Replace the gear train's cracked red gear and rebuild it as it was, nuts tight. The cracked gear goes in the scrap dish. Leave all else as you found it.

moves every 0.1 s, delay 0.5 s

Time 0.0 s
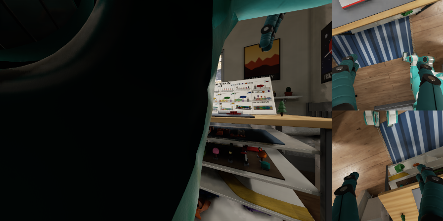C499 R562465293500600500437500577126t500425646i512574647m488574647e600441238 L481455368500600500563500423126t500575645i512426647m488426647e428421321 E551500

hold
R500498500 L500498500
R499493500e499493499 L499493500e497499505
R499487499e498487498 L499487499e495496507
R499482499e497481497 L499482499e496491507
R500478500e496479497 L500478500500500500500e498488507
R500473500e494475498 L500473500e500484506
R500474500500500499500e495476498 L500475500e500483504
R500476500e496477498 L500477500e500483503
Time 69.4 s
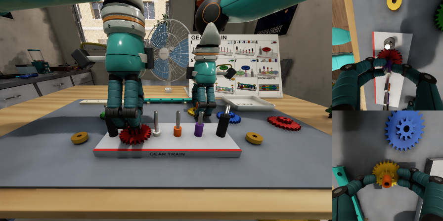C525 R526540330500600500501500400040t500469629i512526631m488527630e590459297 L485530297500599488500512599008t500515630i512490631m488491631e411478296 E500526

R499493500 L500493500t500498499
R500484500e500488499 L500485501
R500471498 L500477501
R496461495t500498500i500502500m500502500 L499472502t500497499i500503499
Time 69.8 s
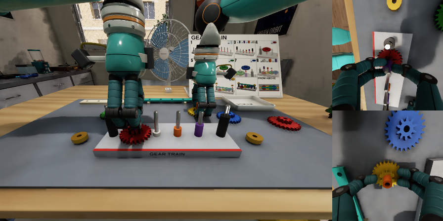C525 R526540330500600500501500400036t500472629i512526631m488526630e590459297 L485530297500599488500512599007t500515629i512490631m488491630e411478296 E500526

R489456491 L496470501m500502499
R481460485 L489474502
R471473476e483483503 L477484504
R462487469e476488506 L465493507
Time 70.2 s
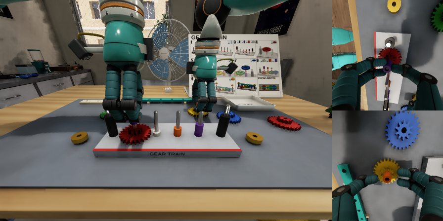C525 R526533329500600500501500400036t500473629i512526631m488526630e590455297 L485524297500599488500512599007t500515629i512490631m488491631e411474297 E500526

R456494467e467490508 L454499510
R455498468500501500500 L448502512
R456501466 L447503512
R459503467 L450503511500501500500i500503498
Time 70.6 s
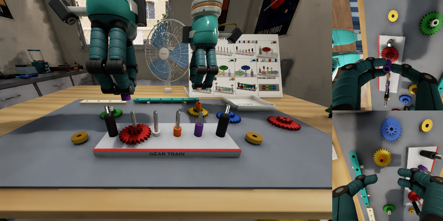C525 R518517323499600500501500400039t500471629i512528631m488528630e587447297 L480514299500599488500512599006t500514629i512490631m488491630e407468295 E500526

R464502472 L455503510
R471501479 L463502508
R480500485 L475502506
R488499491 L487501503
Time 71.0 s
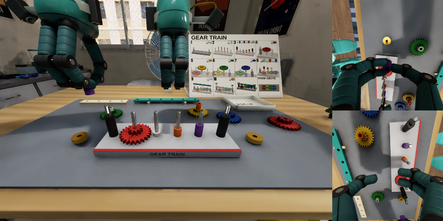C525 R499515308500600500500500400040t500471629i512528631m488528630e572444300 L459514303500599488500512599006t500514629i512490631m488491630e390467284 E500526

L495501502
L499500501
hold
hold
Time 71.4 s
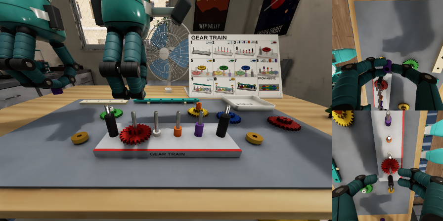C525 R486516298500600500500500400040t500471629i512528631m488528630e560444301 L443515307500599488501512599006t500514629i512490630m488491630e380465274 E500526

R500504500500498500500e499500500
R500509500500497500500e497501500
R500518500500495500500
R501527500500494500500
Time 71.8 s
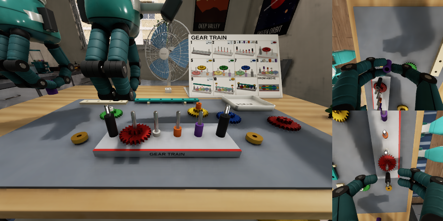C525 R485516297500600500500500400040t500471629i512528631m488528630e558444301 L441515307500599488501512599006t500514629i512490630m488491630e379465273 E500526

R501535500500496500500
R500535500500498500500
R500526500
R500515500t500505500i500496500m500496500
